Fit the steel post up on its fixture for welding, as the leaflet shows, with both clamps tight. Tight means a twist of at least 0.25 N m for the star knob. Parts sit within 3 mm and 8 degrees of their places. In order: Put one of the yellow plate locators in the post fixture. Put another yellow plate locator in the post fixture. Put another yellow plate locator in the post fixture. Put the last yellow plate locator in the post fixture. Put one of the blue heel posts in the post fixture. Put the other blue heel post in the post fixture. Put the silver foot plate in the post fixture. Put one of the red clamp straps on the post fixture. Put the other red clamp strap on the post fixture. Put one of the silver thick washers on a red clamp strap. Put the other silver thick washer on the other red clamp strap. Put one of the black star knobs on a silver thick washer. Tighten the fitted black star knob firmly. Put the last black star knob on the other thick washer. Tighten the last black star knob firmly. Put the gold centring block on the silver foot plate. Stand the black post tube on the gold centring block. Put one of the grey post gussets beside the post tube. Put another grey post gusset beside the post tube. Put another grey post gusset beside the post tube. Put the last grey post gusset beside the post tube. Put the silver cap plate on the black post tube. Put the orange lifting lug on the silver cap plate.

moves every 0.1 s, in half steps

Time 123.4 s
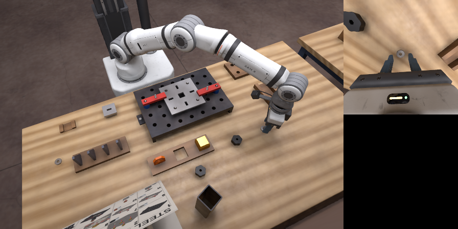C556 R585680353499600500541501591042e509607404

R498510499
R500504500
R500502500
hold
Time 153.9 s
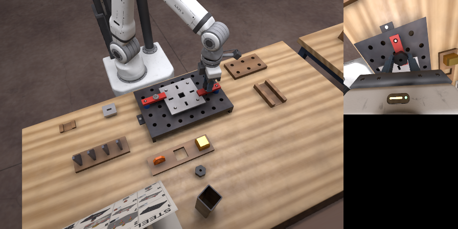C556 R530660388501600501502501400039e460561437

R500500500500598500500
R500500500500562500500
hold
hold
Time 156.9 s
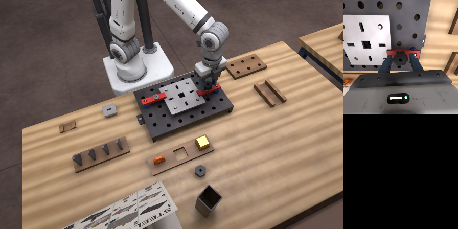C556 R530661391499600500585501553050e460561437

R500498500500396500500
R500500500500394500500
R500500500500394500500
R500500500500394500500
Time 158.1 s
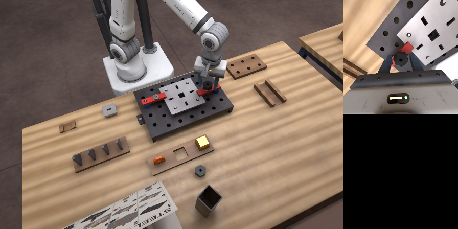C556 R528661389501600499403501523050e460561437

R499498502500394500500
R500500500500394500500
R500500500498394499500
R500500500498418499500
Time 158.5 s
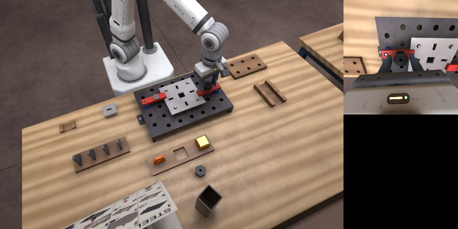C556 R528661388501600500415501447050e460561437

R500500500500460500500
R500500500
hold
R500498500500502500486
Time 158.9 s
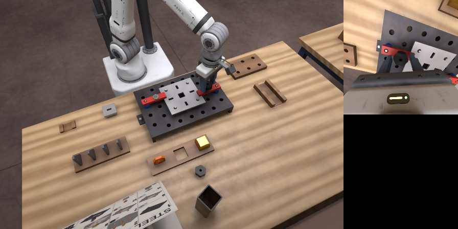C556 R529661388501600500426501433050e460561437

R500500500
R500500500500500500500
hold
hold
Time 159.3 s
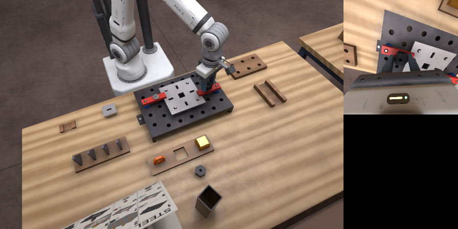C556 R529661388501600500426501433038e460561437

hold
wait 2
R500500500500544500500
R500500500500588500500
R500500500500604500500
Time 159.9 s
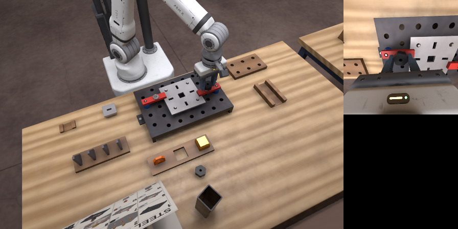C556 R528661389501600500405501469038e460561437

R500500500500604500500
R500500500500606500500
R500500500500606500500
R500498500500606500500
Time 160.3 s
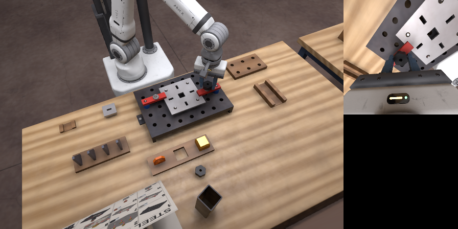C556 R528661390501600499411501545038e460561437

R500498500500606500500
R500498500500604500500
R500500500500604500500
R500500500500606500500
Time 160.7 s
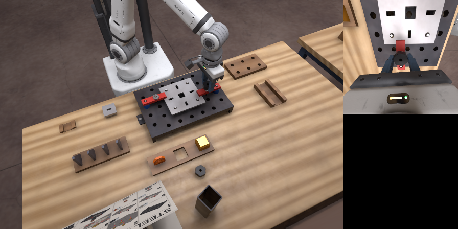C556 R528661391500600499468501595038e460561437

R500500500500606500500
R500500500500606500500
R500498500500606500500
R500498500500606500500
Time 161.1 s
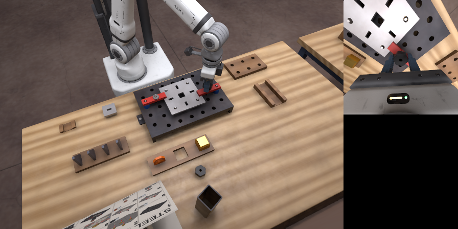C556 R530661391499600499545501589038e460561437

R500498500500604500500
R500498500500604500500
R500498500500606500500
R500498500500606500500
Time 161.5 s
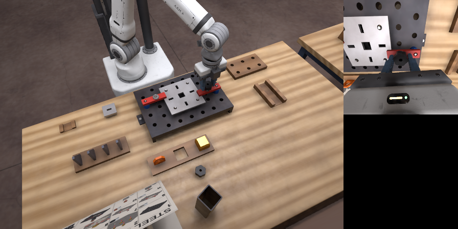C556 R531661390499600500595501532038e461561437

R500498500500606500500
R500498500500606500500
R500500500500606500500
R502500501500606500500
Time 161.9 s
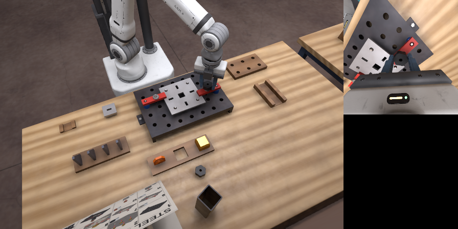C556 R531661389499600501589501455038e461561437

R502498501500606500500
R502498501500604500500
R502498501500604500500
R502498501500606500500
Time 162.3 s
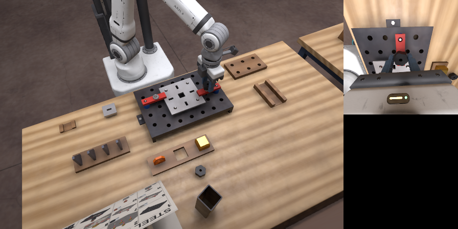C556 R530661388500600501532501405038e461561437

R502498501500606500500
R502498501500606500500
R502498501500598500500
R502498501500562500500
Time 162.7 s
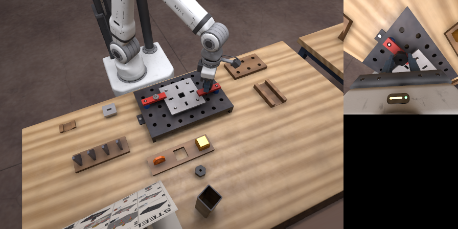C556 R529661388501600501461501408038e461561437

hold
hold
R502498501500500500500
hold
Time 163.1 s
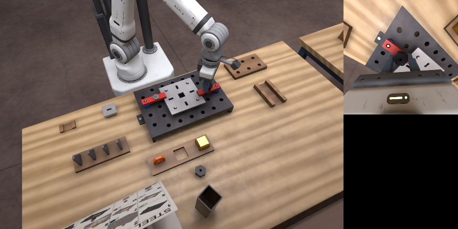C556 R529661388501600501456501410038e461561437

hold
R502498501500498500511
hold
hold
hold
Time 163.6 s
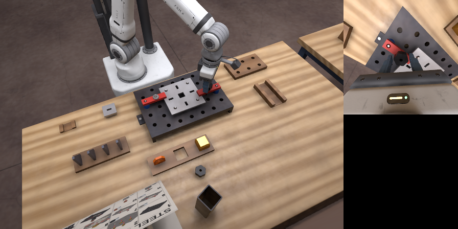C556 R529661388501600500457501410050e461561437

R498500499500492500500
R498500499500456500500
R500500500500418500500
R500500500500398500500
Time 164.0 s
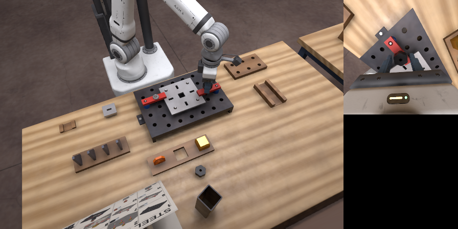C556 R530661388501600501487501401049e461561437

R500500500500394500500
R500500500500394500500
R500500500500394500500
R500500500500394500500
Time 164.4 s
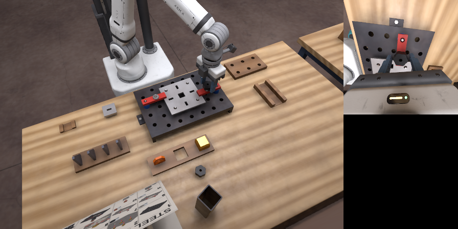C556 R531661389500600501561501421049e461561437

R500500500500396500500
R500500500500396500500
R500498500500394500500
R498498499502394501500
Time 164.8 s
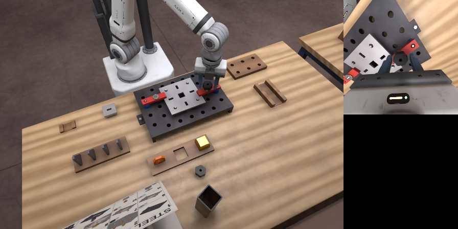C556 R531661390499600501599501487049e461561437

R498500499502394501500
R500500500500394500500
R502500501500394500500
R500498500500396500500
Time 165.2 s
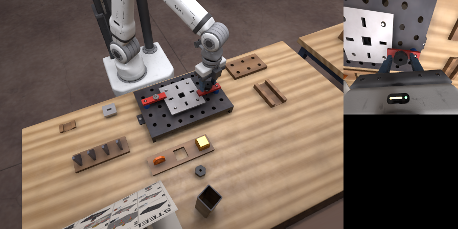C556 R530661391499600500579501561049e461561437

R500500500500396500500
R499500502500394500500
R500500500500394500500
R500500500500394500500
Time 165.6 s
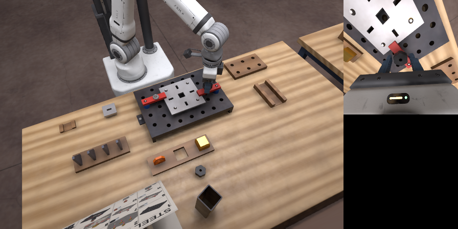C556 R529661391499600499512501599049e461561437

R500500500500394500500
R500500500500394500500
R500500500500396500500
R500500500500396500500
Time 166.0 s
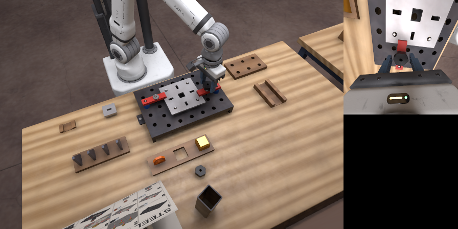C556 R528661390500600499439501579049e461561437

R500498500500394500500
R500498500500394500500
R500500500500394500500
R500500500501394498500
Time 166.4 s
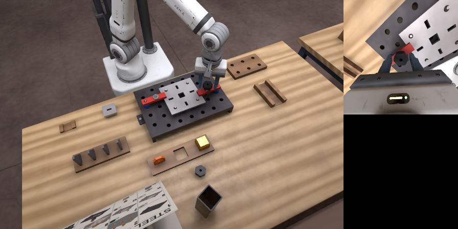C556 R528661389500600499401500512049e461561437

R500500500501394498500
R500500500498396499500
R500500500498402499500
R500498500500438500500
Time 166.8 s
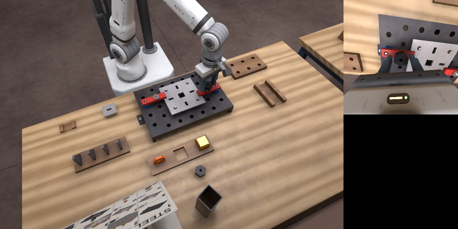C556 R529661388501600500420501440049e461561437

R500498500500478500500
hold
R500500500500500500486
hold
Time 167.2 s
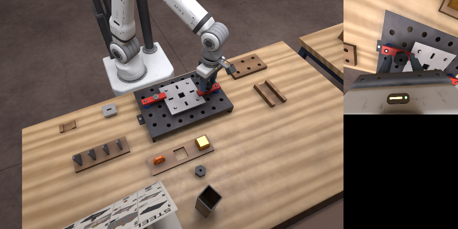C556 R529661388501600500427501432049e461561437

hold
hold
hold
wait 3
R499500502500544500500
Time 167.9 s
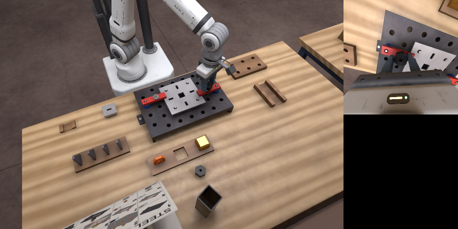C556 R529661388501600500427501432039e461561437

R499500502500588500500
R499500502500604500500
R499500502500606500500
R499500502500608500500
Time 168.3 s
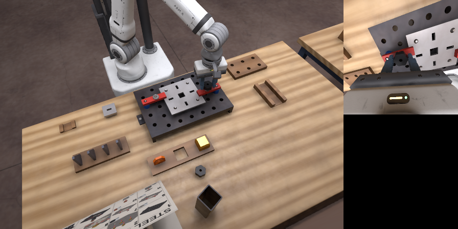C556 R528661389501600499400501496039e460561437

R499500502500606500500
R502500501500606500500
R502500501500606500500
R502500501500606500500
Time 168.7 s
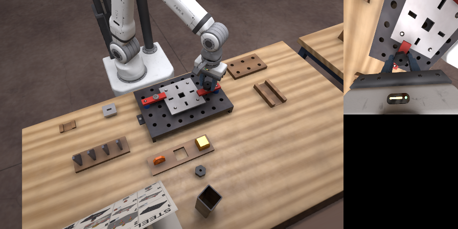C556 R528661390500600499427501568039e460561437

R502500501500606500500
R502500501500606500500
R502500501500606500500
R502500501500606500500
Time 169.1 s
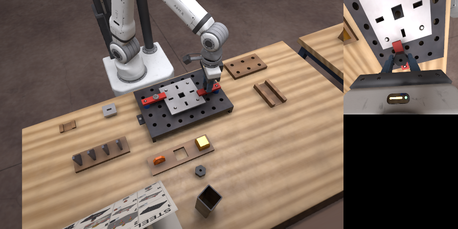C556 R529661391499600499497501600039e460561437

R502500501500606500500
R502500501500606500500
R503500500500606500500
R501500498500606500500
